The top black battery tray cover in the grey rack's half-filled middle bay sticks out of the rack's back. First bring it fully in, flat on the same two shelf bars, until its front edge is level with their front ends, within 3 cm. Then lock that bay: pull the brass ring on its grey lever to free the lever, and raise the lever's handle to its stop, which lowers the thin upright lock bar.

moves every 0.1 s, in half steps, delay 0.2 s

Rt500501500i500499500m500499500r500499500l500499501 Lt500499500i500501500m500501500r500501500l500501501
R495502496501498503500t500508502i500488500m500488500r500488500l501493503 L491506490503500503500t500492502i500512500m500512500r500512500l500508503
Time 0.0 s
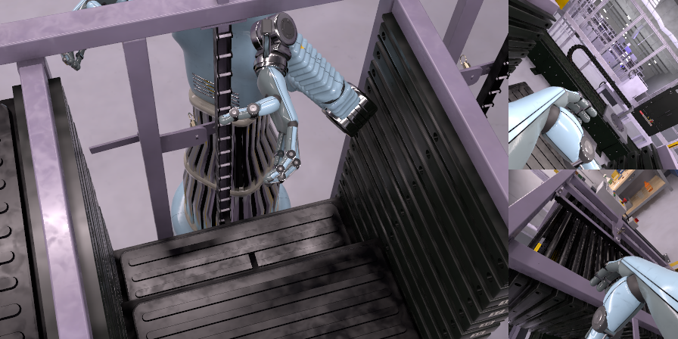C558 R414800519551506414418533453108t516523626i525655627m507655627r489656622l472656603e368824606 L497761425421507439439476576108t516477626i525345627m507345627r489344622l472344603e554808483

R486504486501496507500t500510502i500488500l500491503 L479518472504498510500t500490502i500512500l500509503
R478506474502492512500t500510500i500488500m500488500r500488500l500489501 L472536452507496516500t500490500i500512500m500512500r500512500l500512501
R472512467503490514500t500511499i500488500m500488500r500488500l500489499 L471554437512494520500t500489499i500512500m500512500r500512500l500511499
R471516465502490516500t500511499i500488500m500488500r500488500l500489499 L479568434513494522500t500489500i500512500m500512500r500512500l500511499
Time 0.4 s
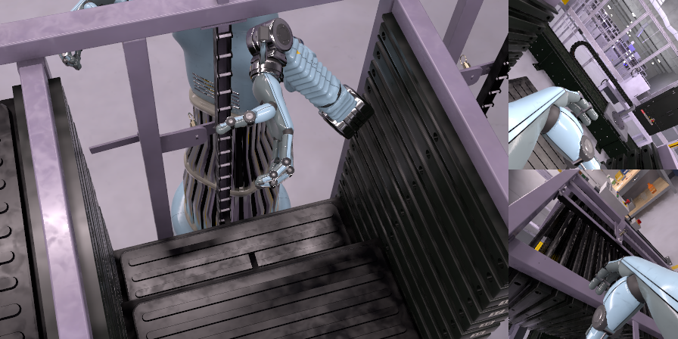C558 R412800517553509416418530451097t516531628i525644627m507644627r489645622l473647607e367826605 L494763421421505439440471575097t516469628i525356627m506356627r489355622l472353607e552809481

R469520464501490518500t500509499i500488500m500488500r500488500l500489500 L488576437510494523500t500491499i500512500m500512500r500512500l500511499e503538486
R468524466503490519500t500507499i500488500m500488500r500488500l500488500 L498582441510494523500t500493499i500512500m500512500r500512500l500512500
R470526468503490519500t500510500i500488500m500488500r500488500l500488500 L504586446511494522500t500493500i500512500m500512500r500512500l500511500
R473530470503490519500t500512500i500495500m500495500r500495500l500495500 L509588452510494519500t500489500i500505500m500505500r500505500l500505500
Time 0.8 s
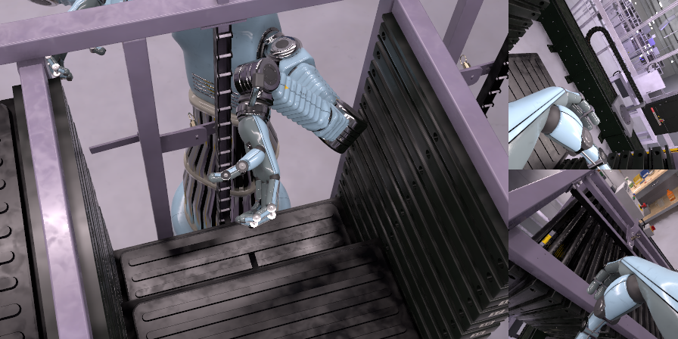C558 R405805509559518421419521445070t516542628i525629627m506629627r489630622l473632606e365836602 L490779406424497435443455569070t516458628i525371627m506371627r489370622l473369606e549816477

R474534473503488519500t500512500i500495500m500495500r500495500l500495500 L511590455510494519500t500488500i500504500m500505500r500504500l500503500
R477536476503488520500t500504500i500499500m500499500 L511592461510496519500t500489499e512562492
R478538478501490520500t500503500i500495500m500496500 L511596466512496520500t500499500i500503500
R480542481503490519500t500505500i500498500m500498500 L509600471512494520500t500495500i500507499m500504499e486594486
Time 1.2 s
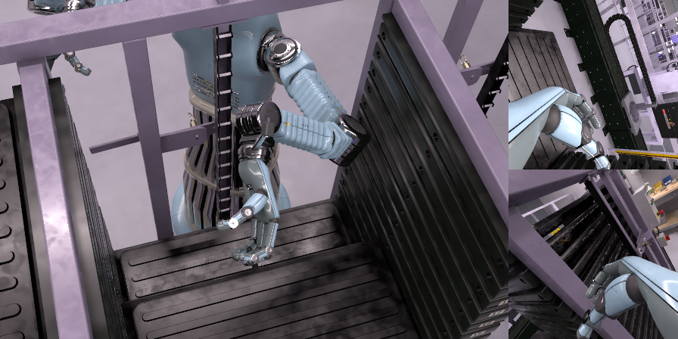C558 R399812503562529427423511438048t516555628i525619627m506620627r489620622l473622606e364846602 L492798395427491432449441563050t516446628i525380627m506380627r489379622l473377606e553827475

R483546484503490519500 L507598477510494519500t500497500i500502500m500501500e471616486
R484546485502490516500t500501500 L502604484512494520500t500491500i500503500m500502500e470612494
R488542491503490514500t500505500i500496500m500497500 L499602493512494520500t500499500i500496501m500498501e467608502
R491536494504492512500t500499500i500501500m500499500 L490600503512494520500i500497500m500498500e454610507
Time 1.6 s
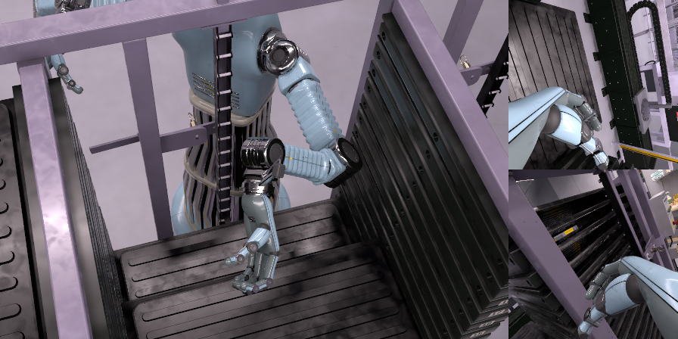C558 R395822499563540433427501431041t516559628i525617627m506618627r489619622l473621606e365855603 L494819389431486429457429556040t516441628i525385627m506383627r489380622l473378606e551847473

R493526495502494512500t500504500i500498500m500498500 L482596512511494522500e444608516
R496516499t500500499i500502500m500501500 L477580519510494519500e442592520
L477558521507496514500e450568519
L483532515503498508500e467538513
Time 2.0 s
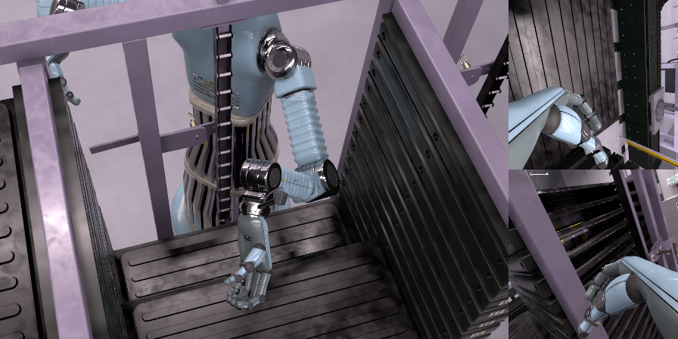C558 R393830498563547438432496427038t516561628i525616627m506616627r489619622l473621606e366861605 L492841390436482425467419548042t516440628i525382627m506382627r489380622l472378606e542871475

Rm500501500 L493512506501498503500
R502500501t500499500
hold
hold
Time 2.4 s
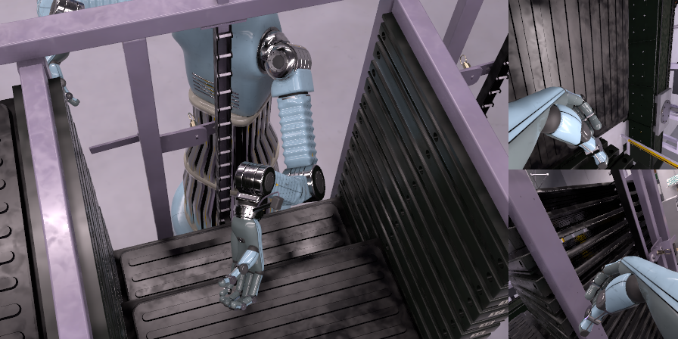C558 R393830498563547438432496427038t516562627i525617627m506617627r489619622l473621606e366862606 L489847392439480423470416545042t516440628i525382627m506382627r489380622l472378606e535881478

R500500500
hold
Re502500501 L500500500e501498503
Re504500501 Le501496507
Re505498504 Le503494510
R500502500e506498507 Le503494510
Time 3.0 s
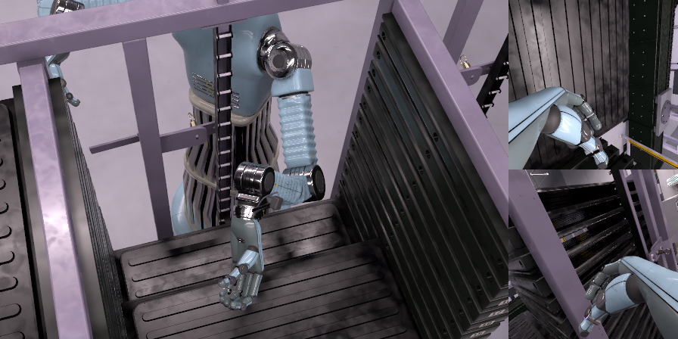C558 R393830498563547438432496427039t516561627i525617627m506617627r489619622l473621606e367862606 L489847392439480423470416545042t516440628i525382627m506382627r489380622l472378606e535881478

R500502500e506496507 Le504492510
Re507496509 L500502500e506492513
Re509494510 Le505490515
Re511492511 Le505488515
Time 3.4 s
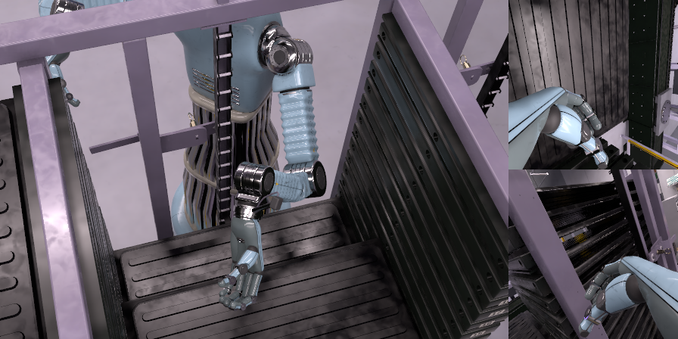C558 R393830498563547438432496427039t516561627i525617627m506617627r489619622l473621606e368861607 L489847392439480423470416545042t516440628i525382627m506382627r489380622l473378606e536879480

Re511492511 Le506486517
Re513492512 Le506484517
Re514490514 Le505484519
Re516490515 Le505482519
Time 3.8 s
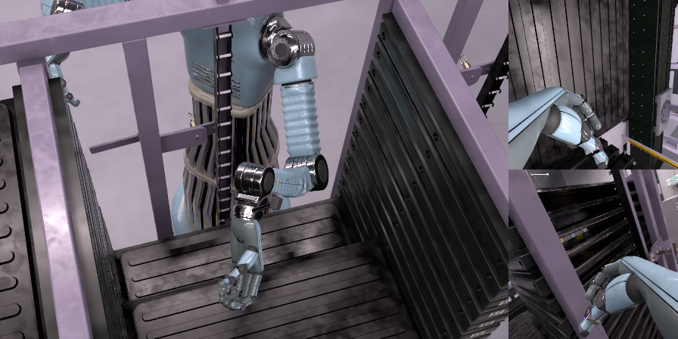C558 R393830498563547438432496427039t516561627i525617627m506617627r489619622l473621606e370860609 L489847392439480423470416545042t516440628i525382627m506382627r489380622l472378606e537877484

Re516490515 Le507480520
R500502500502500501500e516488515 Le507480520
Re517488516 Le504480521
Re519486516 Le504478521
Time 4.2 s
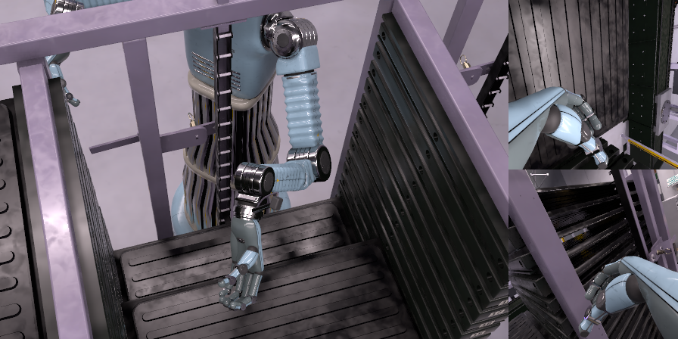C558 R393830498563547438432496427039t516561627i525617627m506617627r489618622l473621606e373857612 L489847392439480424470416545042t516440628i525382627m506382627r489380622l472378606e538872488

R501500503e519486516 Le504476521
R501500503500500500500e519484516 Le505476519
Re519484516 Le503476519
R500500500e518482514 Le503476519
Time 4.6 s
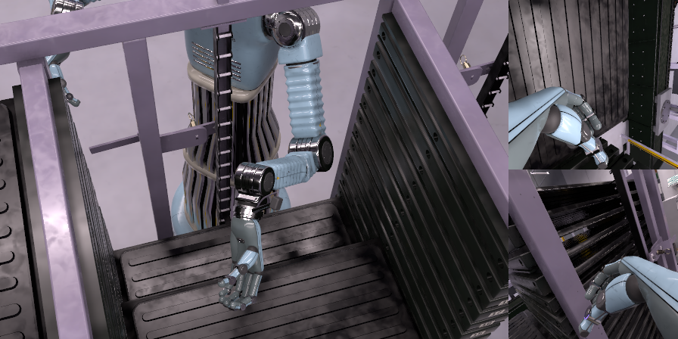C558 R393830498563547438432496427039t516561627i525617627m506617627r489618622l473621606e377854615 L489847392439480424470416545042t516440628i525382627m506382627r489380622l472378606e539867492

Re518482514 Le503476519
Re518482514 Le501476518
Re519482512 Le501476518
Re519480512 Le502474516
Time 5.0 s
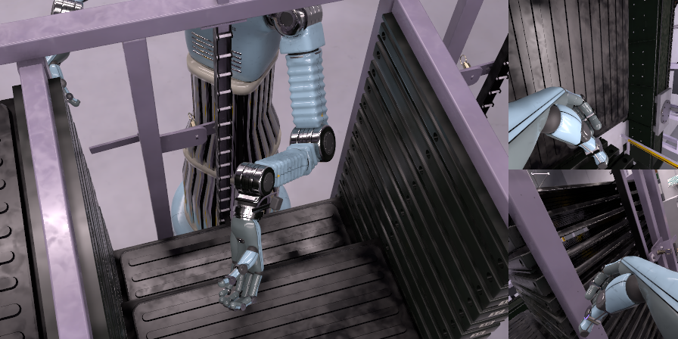C558 R393830498563547438432496427039t516561627i525617627m506617627r489618622l473621606e382850619 L489847392439480424470416545042t516440628i525382627m506382627r489380622l473378606e540862496

Re519478512 Le502474516
Re519478512 L501500503e500474515
Re519478512 Le500472515
Re519476512 Le500470515
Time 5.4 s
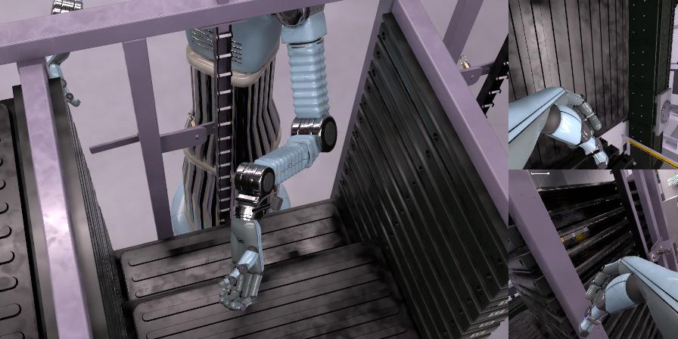C558 R393830498563547438432496427039t516561627i525617627m506617627r489618622l473621606e386846621 L489847392439480424470416545042t516440628i525382627m506382627r489380622l473378606e540856500

Re519474512 Le500470515
R500498500e516478509 Le500474511
Re512482507 Le499480508
Re509486506 Le500484506
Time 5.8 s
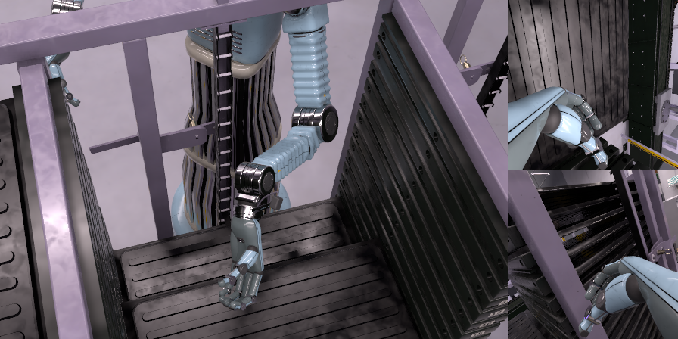C558 R393830498563547438432496427039t516561627i525617627m506617627r489618622l473621606e390840624 L489847392439480424470416545042t516440628i525382627m506382627r489380622l473378606e541850503

Re507488505 Le499486504
Re507488505 Le499488504
hold
Re504494501 L500498500e499492502
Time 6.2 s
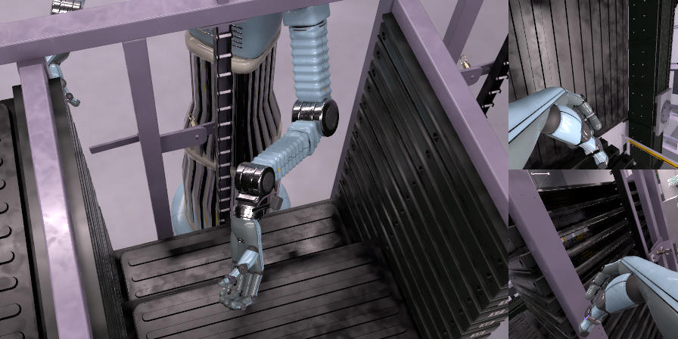C558 R393830498563547438432496427039t516561627i525617627m506617627r489618622l473621606e392837625 L489847392439480424470416545042t516440628i525382627m506382627r489380622l472378606e540846505

L500498500e499494502
Le499496502
hold
hold
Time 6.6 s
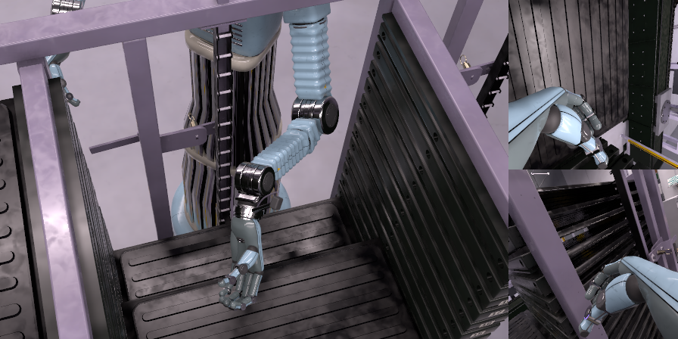C558 R393830498563547438432496427039t516561627i525617627m506617627r489618622l473621606e393836626 L489847392439480424470416545042t516440628i525382627m506381627r489380622l472378606e540844506

R504502501496494505500 L504512523501498503500e489522528
R507506503494488510500 L507528546501498507500e474544559
R509512506491482516500 L514538568501496509500e465556587
R510514506488476519500 L519544581503494510500e458554604
R511514504489474522500 L528548587504494510500e470544607
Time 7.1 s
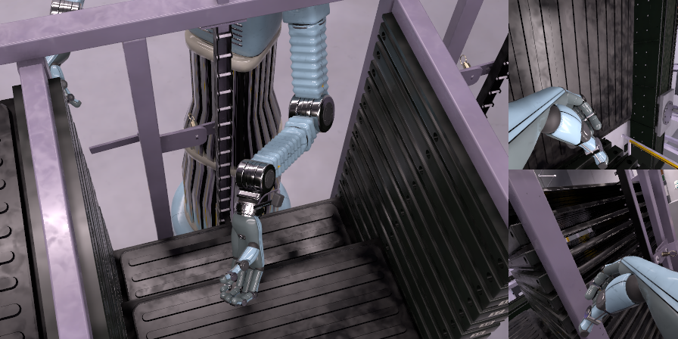C558 R394831498564548440435491424039t516561627i525617627m506617627r489618622l473621606e392833627 L490850397440480423472415544042t516440628i525382627m506381627r489381622l473378606e538849512

R513514501490476524500 L532548586506496511500
R515516500490476524500 L536548583509496510500
R515518500492478525500 L538548584510496508500
R511520500495478524500 L538550582510496508500e526510586
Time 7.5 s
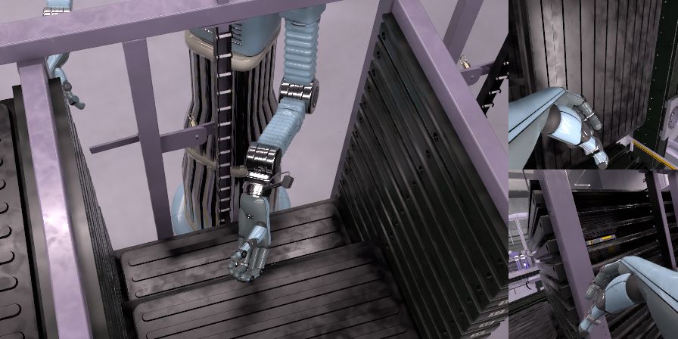C558 R397835499566554448453475415039t516561627i525617627m506617627r489618622l473621606e382818629 L496860415444479420477411540042t516440628i525382627m506382627r489381622l473378606e533859534

R515522500497476525500 L539552580512496509500e530504581
R518524499498476527500 L539558576515496510500e528498576
R523528496500478526500 L540562572516496509500e528494569
R526534495502478527500 L539566565519496507500e528492559
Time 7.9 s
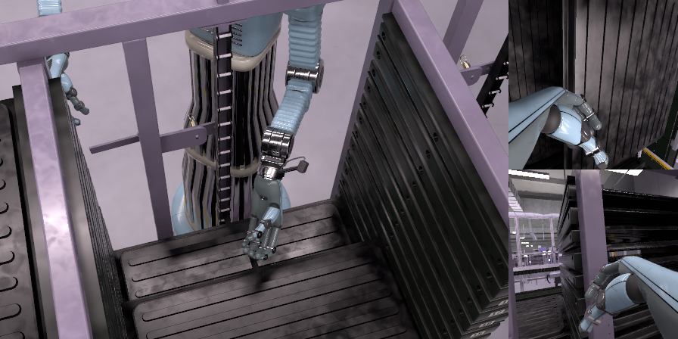C558 R400840499563564456474464410039t516561627i525617627m506617627r489618622l473621606e372801622 L505872433448482417482407531042t516440628i525382627m506381627r489381622l473378606e538861553

R526534495503478525500 L535574557520496508500e525490545
R522530494503482520500 L530582542523496507500
R519522495503488514500 L525582529525496508500
R510512497501494507500 L516570513521496506500
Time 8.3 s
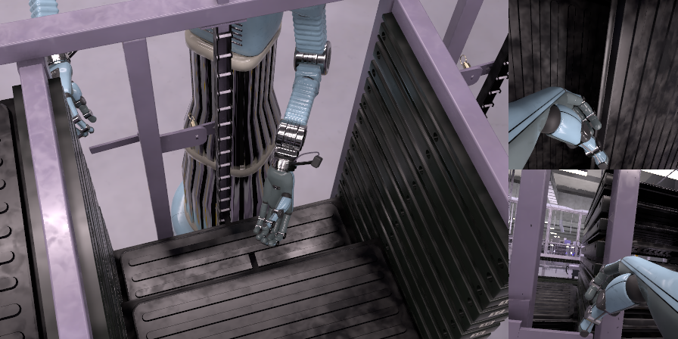C558 R405848499556576467498462408039t516561627i525617627m506617627r489618622l473621606e369796613 L513887447452491413487402518042t516440628i525382627m506382627r489381622l473378606e544859566

L507552503516498502500
L503526499
hold
L500500500
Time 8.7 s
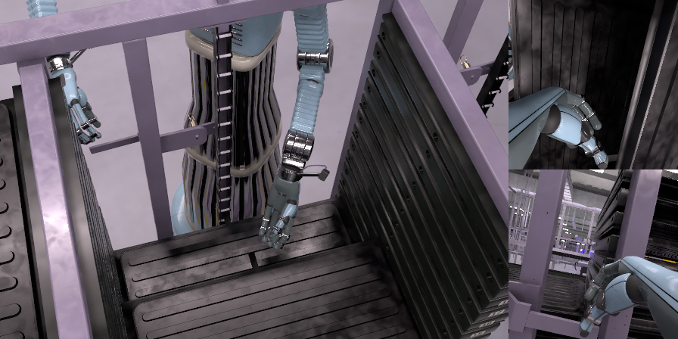C558 R407851498552580471506462407039t516561627i525617627m506617627r489618622l473621606e368795610 L517903451454502411491400502042t516440628i525382627m506381627r489381622l473378606e545859565

R502500501
L501500498
L504500484e509500482
L511500468e513500467
L517500453e512502453
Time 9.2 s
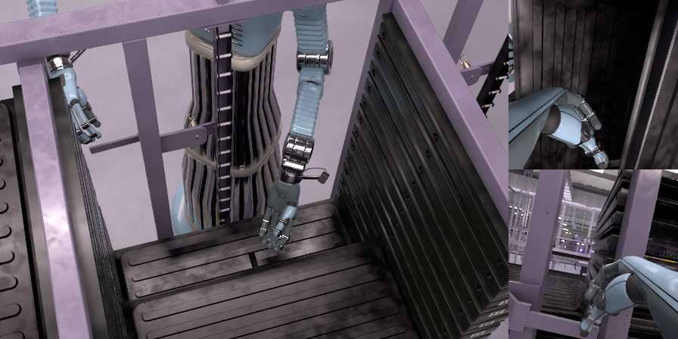C558 R407851498552580471505463407039t516561627i525617627m506617627r489618622l473621606e368795610 L517904450454503411490400501042t516440628i525382627m506381627r489381622l473378606e545859564

L519500441e512500442
L520500439
L519500443
L516500455e492498456
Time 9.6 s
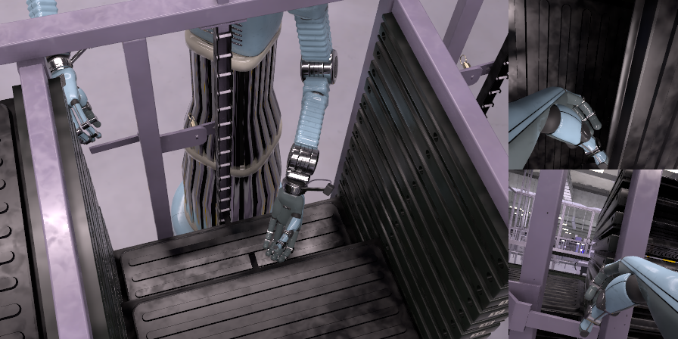C558 R407851498552580471505463407039t516561627i525617627m506617627r489618622l473621606e368795610 L520904441454503411491400501042t516440628i525382627m506381627r489381622l473378606e548859555

L511500468e480502470
L504500484e484502485
hold
hold
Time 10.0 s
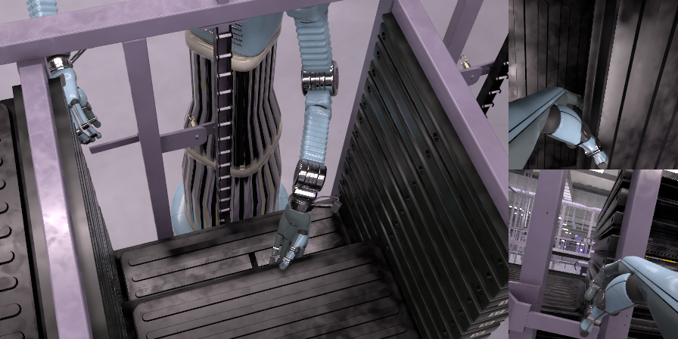C558 R407851498552580471505463407039t516561627i525617627m506617627r489618622l473621606e368795610 L524904430454503411491400501042t516440628i525382627m506381627r489381622l473378606e547859545

Lt500502500i500505500m500505500r500505500l500505500
hold
Lt500501500i500505500m500505500r500505500l500505500
Lt500501500i500505500m500505500r500505500l500505500
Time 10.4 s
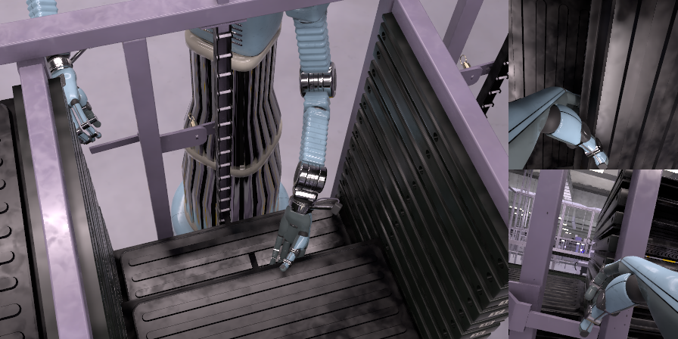C558 R407851498552580471505463407039t516561627i525617627m506617627r489618622l473621606e368795610 L524904430454504411490400501041t516441628i525384627m506384627r489383622l472381606e546859544

Li500505500m500505500r500505500l500505500
Li500505500m500505500r500505500l500505500
Li500505500m500505500r500505500l500505500
Li500505500m500505500r500505500l500505500
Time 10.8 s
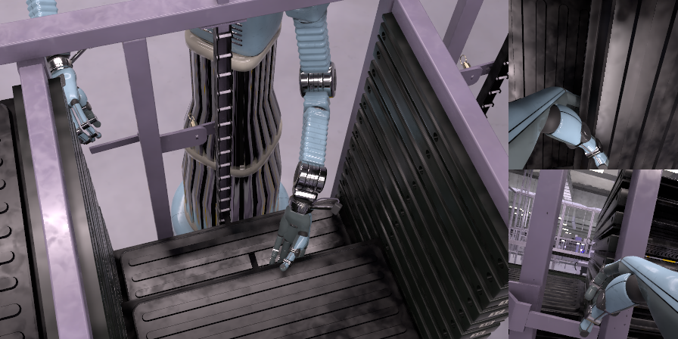C558 R407851498552580471505463407039t516561627i525617627m506617627r489618622l473621606e368795610 L524904430454504411490400501035t516442628i525391627m506390627r489389622l472387606e546859544

Li500505500m500505500r500505500l500505500
Li500505500m500505500r500505500l500505500
Li500505500m500505500r500505500l500505500
Lt500501500i500505500m500505500r500505500l500505500
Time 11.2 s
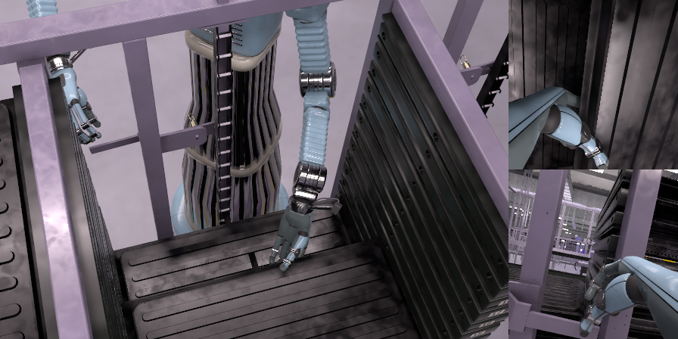C558 R407851498552580471505463407039t516561627i525617627m506617627r489618622l473621606e368795610 L524904430454504411490400501029t516443628i525397627m506397627r489396623l472393606e546859544

Li500505500m500505500r499500500l500505500
Lt500505498i500505500m500499500r500499500l500505500
Lt500498500i500501500m500501500r500501500l500505500
Lt501479498i499502499m500502499
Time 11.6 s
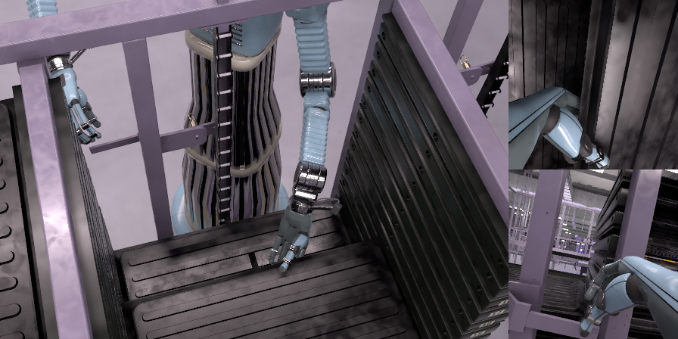C558 R407851498552580471505463407039t516561627i525617627m506617627r489618622l473621606e368795610 L524904430454504411490400501023t516442629i525403627m506401628r488398623l472400606e546859544

Lt501472495i499505497m500505498r500502499
Lt502473493i498509497m500507498r500503499
Lm499508497
Lt502480491i499507499m499512496r500505498l500503500
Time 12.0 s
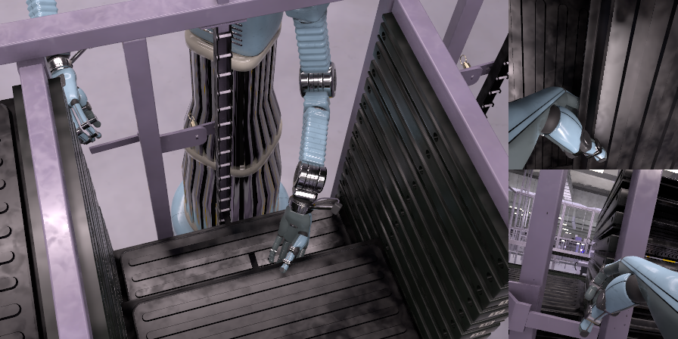C558 R407851498552580471505462407039t516561627i525617627m506617627r489618622l473621606e368795610 L524904429454503411490400502010t516430628i524408625m507400628r489397623l472404606e546859544

hold
L500506504504500501500
Lm499507497
Lt503482493i498507497
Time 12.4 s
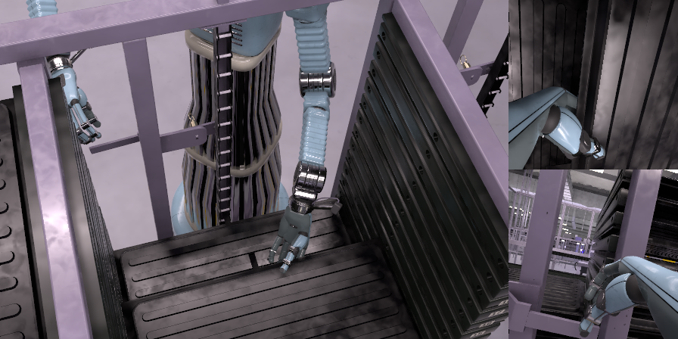C558 R407851498552580471505463407039t516561627i525617627m506617627r489618622l473621606e368795610 L524903429454502411490401503004t515428627i524409626m507405628r488395622l472406606e546859544

hold
L500508511
L496508522
L491508539
L484508561
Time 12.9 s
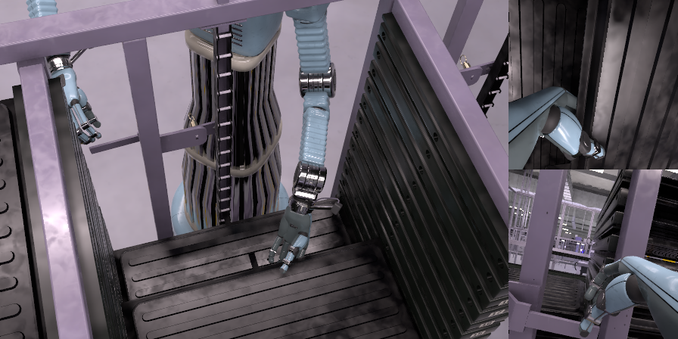C558 R407851498552580471505463407039t516561627i525617627m506617627r489618622l473621606e368795610 L524903429454502411490401503004t515428627i523409626m506405628r488395622l472407606e546859544

L479508575
L473508590
R499498504 L468508601
L465508609e481492596
